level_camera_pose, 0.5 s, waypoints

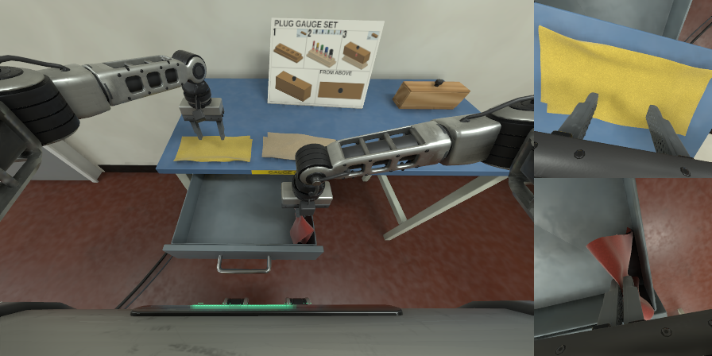R 95 463 212, 4 100 0, 100 -4 -1, 4. L -186 400 461, 0 100 0, -100 0 1, 64. Base. Head 0 54. Camera 1322, 0 81 58, 100 0 0
R524616303504600500600496499004 L453600365500600500400500501064 B500500500 E500500

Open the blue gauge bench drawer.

R501633303525597500597475499005 E499500
